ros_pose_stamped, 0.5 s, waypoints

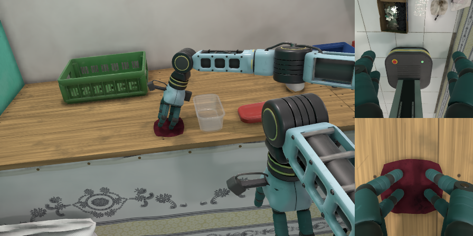R 596 -591 24, 37 0 -93, -1 -100 0, 33, tips 19 -24 131, 19 25 131, -19 25 131, -19 -25 131. L 409 -46 120, 0 0 -100, 0 -100 0, 112, tips 19 66 131, 19 -66 131, -19 -66 131, -19 66 131. Camera 571 305 581, -1 -85 -52, -99 7 -9
right_pose: {position: {x: 0.5958, y: -0.5915, z: 0.0242}, orientation: {x: 0.982, y: -0.003, z: 0.186, w: 0.001}}
right_gripper: {position: 0.0332}
right_thumb: {thumb_x: 0.0186, thumb_y: -0.0241, thumb_z: 0.1309}
right_index: {index_x: 0.0186, index_y: 0.0253, index_z: 0.1308}
right_middle: {middle_x: -0.0186, middle_y: 0.0249, middle_z: 0.1308}
right_ring: {ring_x: -0.0186, ring_y: -0.0251, ring_z: 0.1312}
left_pose: {position: {x: 0.4088, y: -0.0457, z: 0.1204}, orientation: {x: -1.000, y: 0.000, z: 0.001, w: 0.001}}
left_gripper: {position: 0.1117}
left_thumb: {thumb_x: 0.0186, thumb_y: 0.0661, thumb_z: 0.1310}
left_index: {index_x: 0.0186, index_y: -0.0661, index_z: 0.1310}
left_middle: {middle_x: -0.0186, middle_y: -0.0661, middle_z: 0.1310}
left_ring: {ring_x: -0.0186, ring_y: 0.0661, ring_z: 0.1310}

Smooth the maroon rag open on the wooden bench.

right_pose: {position: {x: 0.5967, y: -0.5999, z: 0.0202}, orientation: {x: 0.982, y: -0.003, z: 0.189, w: 0.001}}
right_gripper: {position: 0.0186}
right_thumb: {thumb_x: 0.0186, thumb_y: -0.0160, thumb_z: 0.1309}
right_index: {index_x: 0.0186, index_y: 0.0179, index_z: 0.1308}
right_middle: {middle_x: -0.0186, middle_y: 0.0175, middle_z: 0.1308}
right_ring: {ring_x: -0.0186, ring_y: -0.0177, ring_z: 0.1313}
left_pose: {position: {x: 0.4087, y: -0.0454, z: 0.1204}, orientation: {x: -1.000, y: -0.001, z: 0.000, w: 0.001}}
